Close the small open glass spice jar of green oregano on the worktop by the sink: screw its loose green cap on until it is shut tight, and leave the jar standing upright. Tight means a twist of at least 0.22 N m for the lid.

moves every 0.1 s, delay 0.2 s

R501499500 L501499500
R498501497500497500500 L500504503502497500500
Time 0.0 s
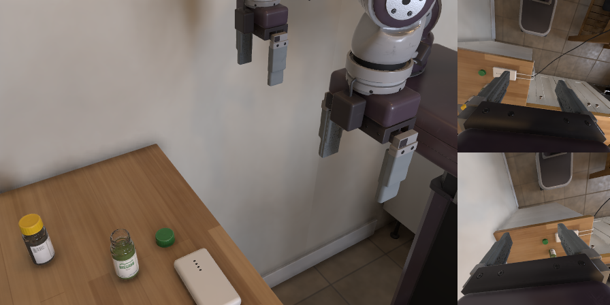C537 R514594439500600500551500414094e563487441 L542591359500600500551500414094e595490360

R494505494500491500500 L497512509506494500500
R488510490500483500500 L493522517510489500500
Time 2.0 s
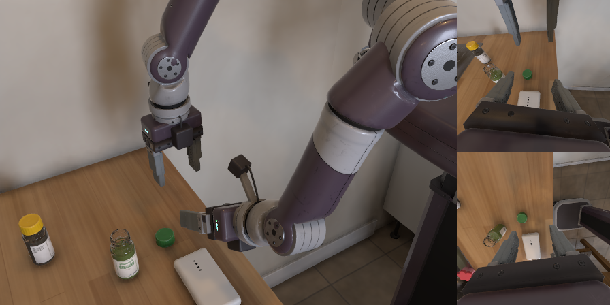C537 R474634406501600501576499565064e515522420 L485639386439549563578524557078e550549352

R490529491500477501500e492514495 L466518479518478501500e505550498
R493527494500479500500 L472517479516480501500
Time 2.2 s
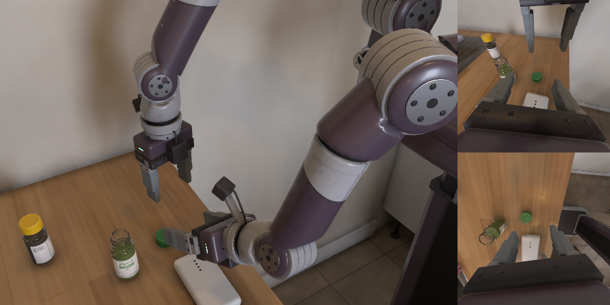C537 R471640403500600500564500577064e511528418 L477644382430540558568516571078e549558352

R495522495500484500500e494516497 L480514481512484501500e506537499
R498514497500490501500 L488510486508489501500
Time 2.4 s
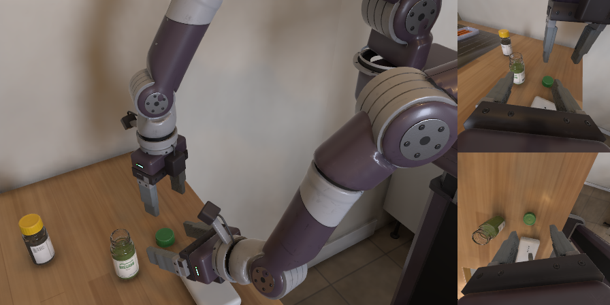C537 R469647402501600500550499587064e508534416 L471648378421533552557506582078e550568351

R500507498500495501500 L494504492504494501500
R501502499 L498501496502497501500
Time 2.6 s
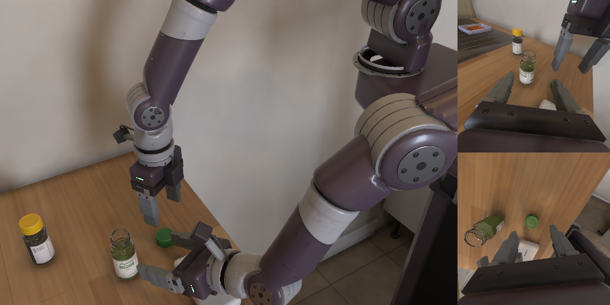C537 R468650401501600500542499591064e507537416 L467650374417530548550501587078e552574351

hold
hold
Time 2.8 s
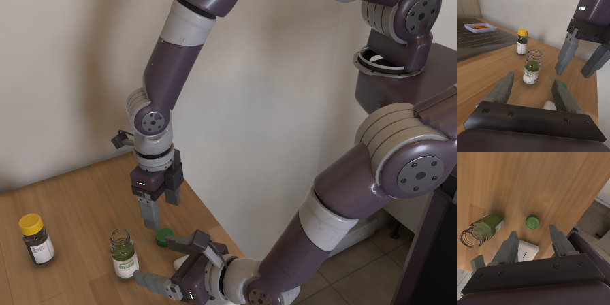C537 R468651401500600500541499591064e507538415 L467651373416529546548500588078e552576351

R501499500500499500500
hold
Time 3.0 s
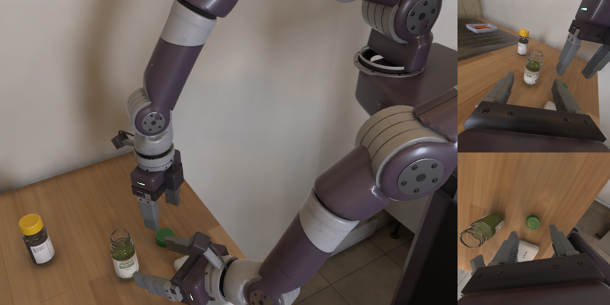C537 R468651401500600500541500591064e507538415 L467651373416528546548500588078e552576351

hold
hold
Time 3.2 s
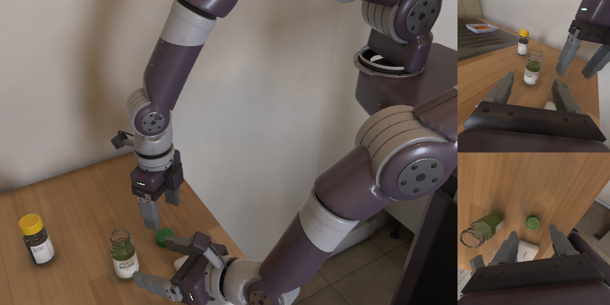C537 R468651401500600500540499591064e507538416 L467651373416528546548500588078e552576351

hold
R502498500 L502498500
R503497500 L503497500
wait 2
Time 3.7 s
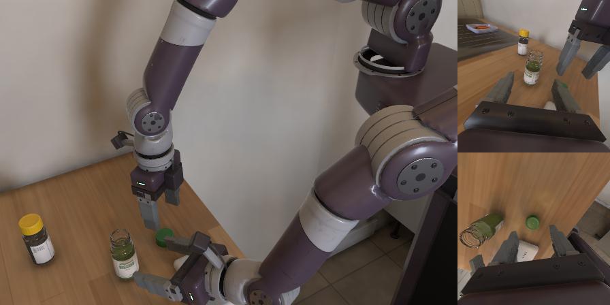C537 R468651401500600500540499591064e507537416 L467651373416528546548500588078e552575351

hold
R500512498
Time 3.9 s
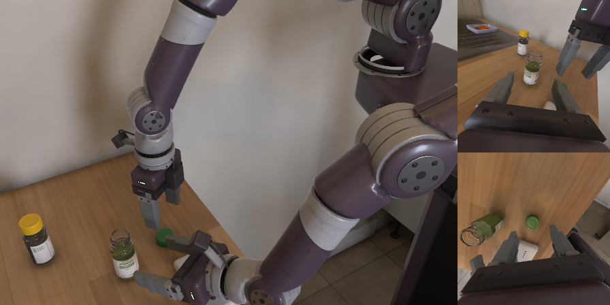C537 R468651401500600500540500591064e507537416 L467651374416528546548500588078e552575351

R499526498
R499534499
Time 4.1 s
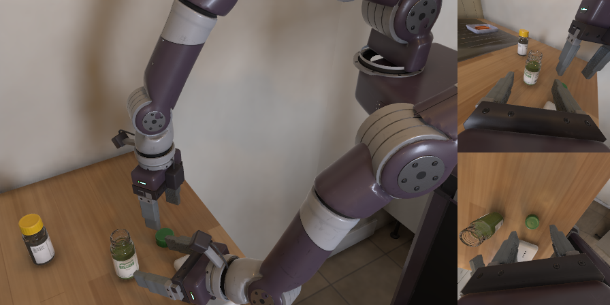C537 R468653401501600500540499591064e506539415 L467651374416528546548500588078e552575351

R500535500
R502525500
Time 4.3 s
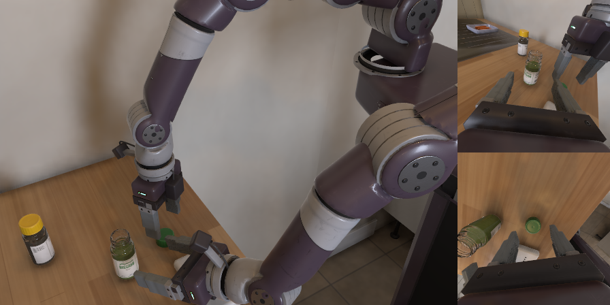C537 R467661400501600501540499591064e505546415 L467651373416528546548500588078e552575351

R502513500
hold
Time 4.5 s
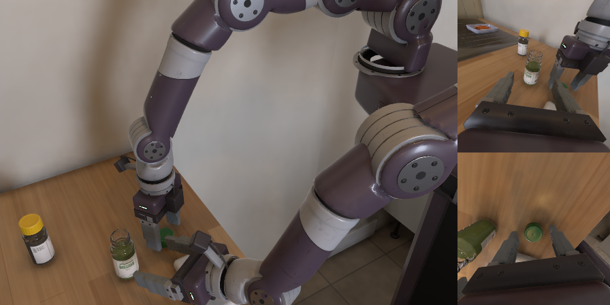C537 R467667401501600501540499591064e504551414 L467651373416528546548500588078e552575351

hold
hold
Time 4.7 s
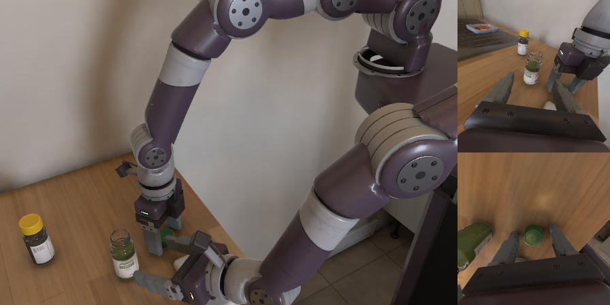C537 R467668401501600500540499591064e504553414 L467651374416528546548500588078e552575351

R501499499500500501460
R501499499500500501460
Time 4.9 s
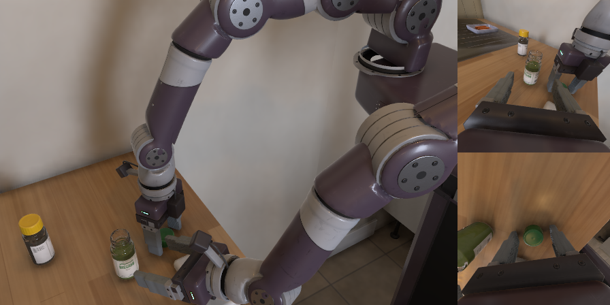C537 R467668401500600500540499591064e504552414 L467651373416528546548500588078e552575351

R502499500500500500460
R502499500500500500462
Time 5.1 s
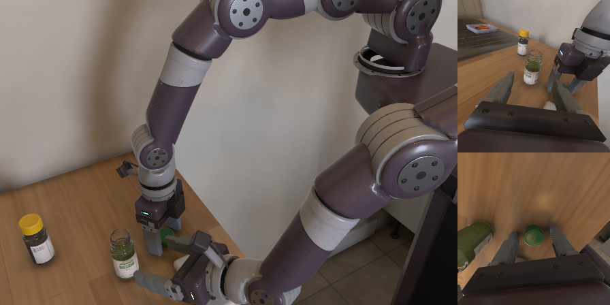C537 R467668400500600500540500591038e504552414 L467651373416528546548500588078e552575351

R501497500 L500499500
R501490500500498500500 L493500502500500501500
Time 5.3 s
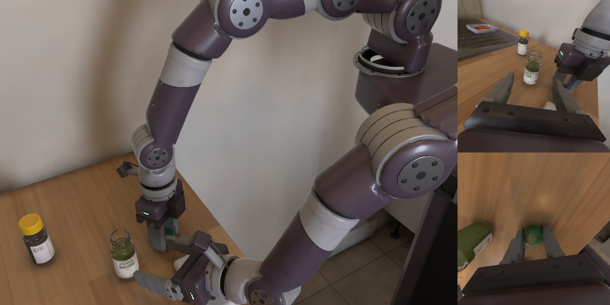C537 R467668400500600500540500591038e504552414 L467651373416528546548500588078e552575351

R501482500500496500500 L487501505
R502472500500493500500 L489501505500500501500
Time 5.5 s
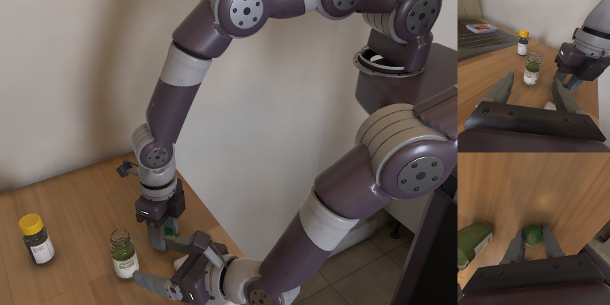C537 R467667400500600500539500592038e504551414 L465651374416528546548500588078e552577352

R503463499500490500500 L495500503
R502457498500489500500 L499499501
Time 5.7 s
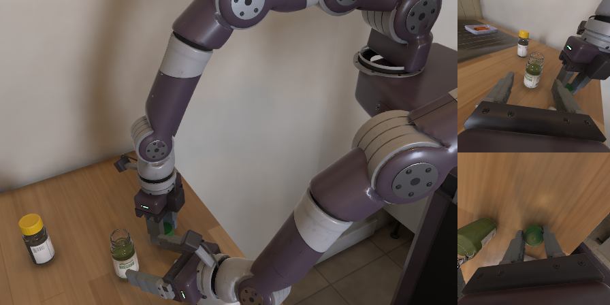C537 R467661401499600500535500594038e505546415 L462652375416527546548500588078e551579352

R500456497500489499500
R497460492500489499500
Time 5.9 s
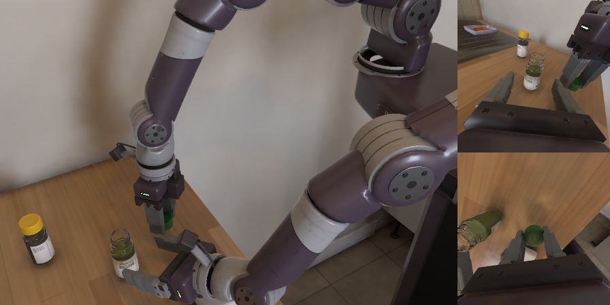C537 R467652400499600500527501596038e507538415 L462652375416527546548500588078e551580353

R493466487501489499500
R488478481501490499500
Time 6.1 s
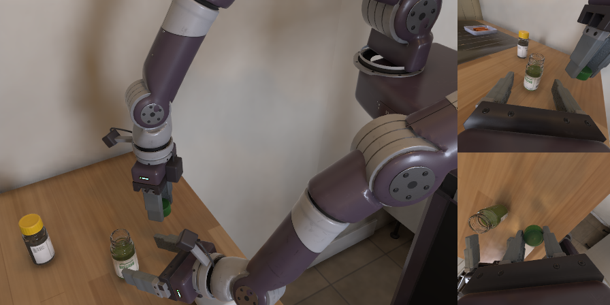C537 R467643399499600500519501598038e509532416 L462652375416527546548500588078e551580353

R486491479500492500500
R489498485499495501500
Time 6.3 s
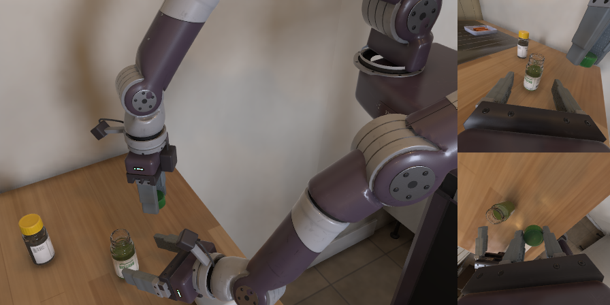C537 R464638395500600501511499599038e510531414 L462652375415527546548500588078e551580353

R494498492499497501500
R499498497
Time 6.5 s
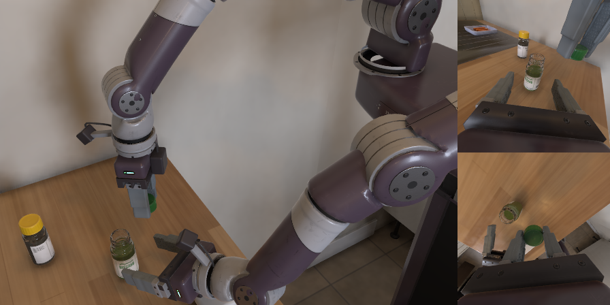C537 R461638391500600500507500600038e509534412 L461652375415527546548500588078e551580353

hold
hold
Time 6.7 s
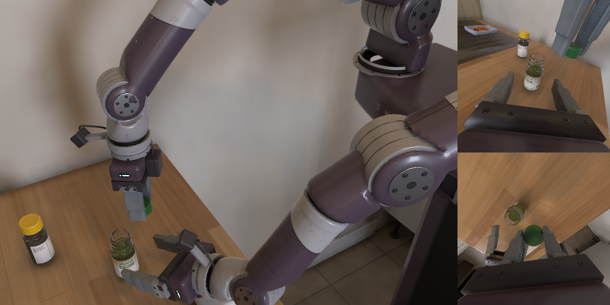C537 R460637391500600500505500600038e509534412 L461652375415527546548500588078e551580353

hold
L483503510502500503500
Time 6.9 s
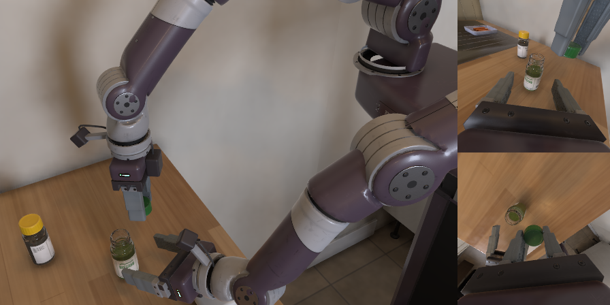C537 R460637391500600500505500600038e509534412 L462652375415527546548500588078e551580353

L467507520503500505500
L472507518503500504500
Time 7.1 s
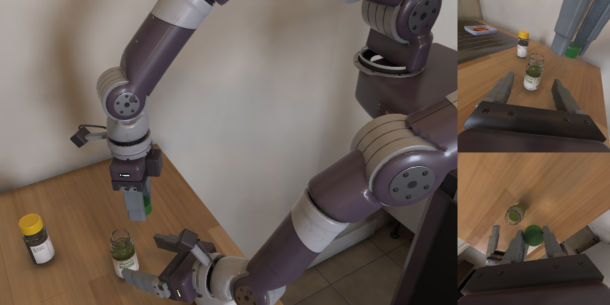C537 R460637390499600500505500600038e509534412 L458652377415525547548500588078e551584354

L486502510502499503500
L496499503501499502460
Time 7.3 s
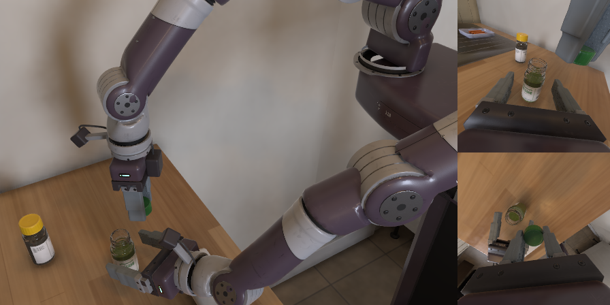C537 R460638391499600500505500600038e509534412 L451654381415522548549500587078e553596357

L501498500500499501460
L502498499500499500460
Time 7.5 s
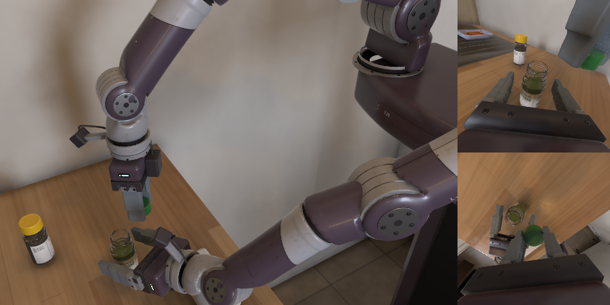C537 R460637391500600500505500600038e509534412 L449654382414520547548500588067e555601357

L502499500500500500460
L502499500500500500490
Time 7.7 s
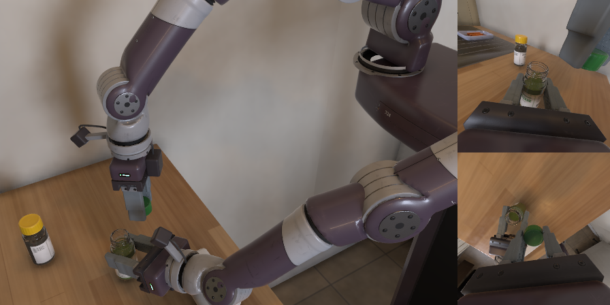C537 R461637391500600500505500600038e509534412 L449654382414520547548500588042e555601357

L502499500500500500490
R498499495500497500500 L504499500500500500490
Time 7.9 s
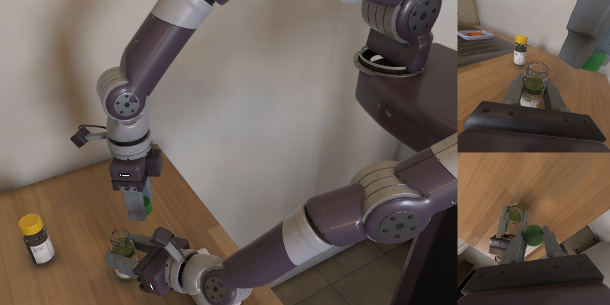C537 R460637391500600500505500600038e509534412 L449654382414520547548500588042e555601357

R491499487501491500500 L506499501
R486502482501487500500 L507499502
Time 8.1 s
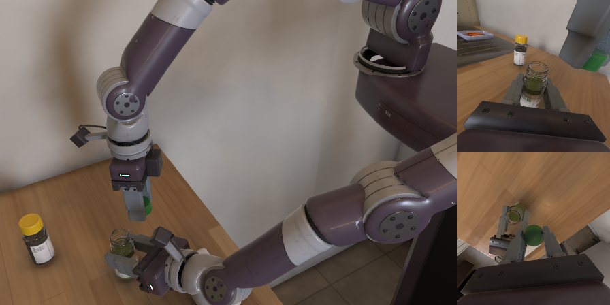C537 R460637390500600500504500600038e509535412 L449654382414520547548500588042e555601357

R486508481500485500500 L506499502
R490510485499487500500
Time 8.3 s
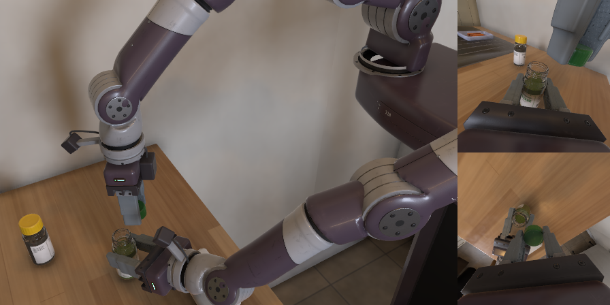C537 R457638386500600501494499600038e508540410 L450654383414520547548500588042e554599358

R495507492500492500500
R499503497500497501500 L503498501500500500500
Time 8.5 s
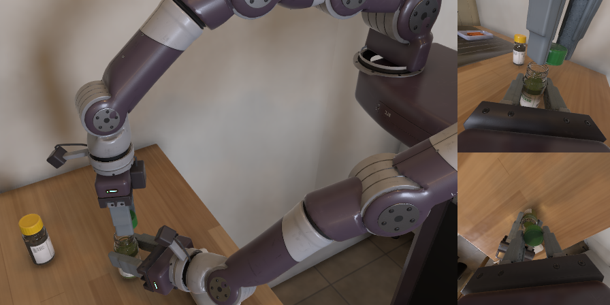C537 R454641382501600501483500599038e507545408 L451654383414520547548500588042e554598358

hold
R502499500
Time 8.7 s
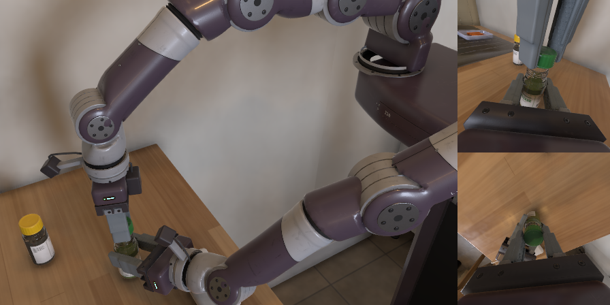C537 R453642382501600501481499598038e506547407 L451654383414520547548500588042e554598358

hold
hold
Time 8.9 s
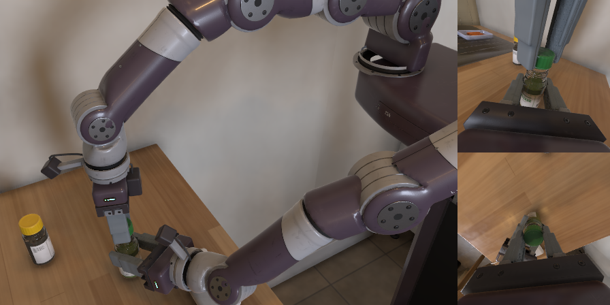C537 R453642382500600501481499598038e506547407 L451654383414520547548500588042e554598358

R502500500
R503502500
R503503500
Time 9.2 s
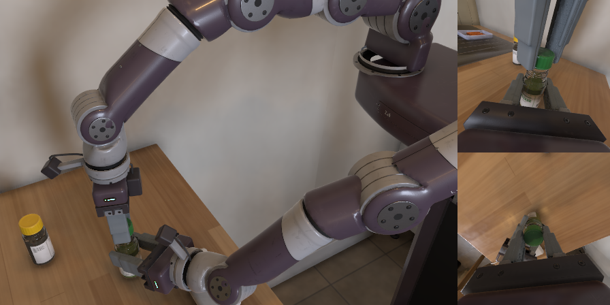C537 R453642382500600501481499598038e506547407 L451654383414520547548500588042e554597358

R502504500
R502504499
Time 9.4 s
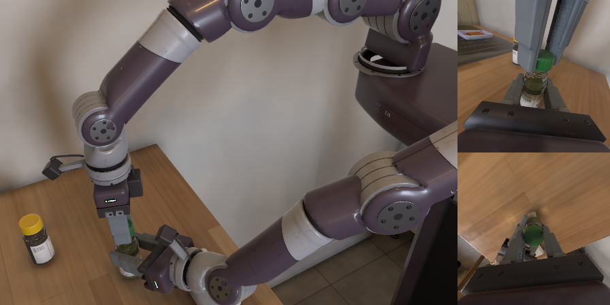C537 R454643382500600501481499598038e506548407 L451654383414520547548500588042e554597358

R502504499
R502504500
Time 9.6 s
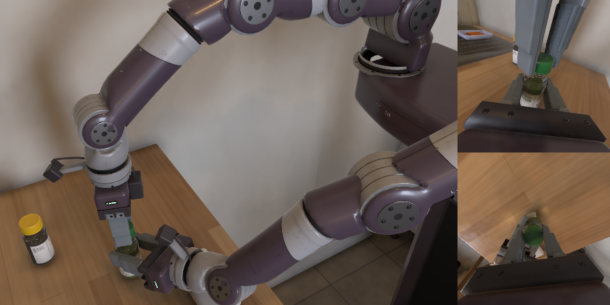C537 R454644382500600501481499598038e506549407 L451654383414520547548500588042e554597358

R502504500
R501504500
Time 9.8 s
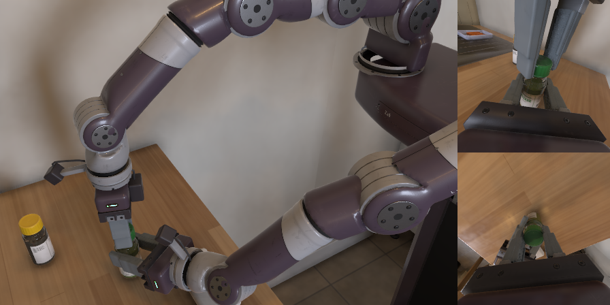C537 R454645382500600501481499598038e506549407 L451654383414520547548500588042e554597358

R502504500
R502504500
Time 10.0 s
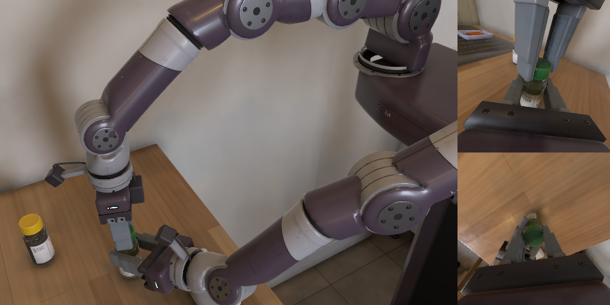C537 R454646382500600500481500598038e506550407 L451654383414520547548500588042e554598358

R501499500
hold
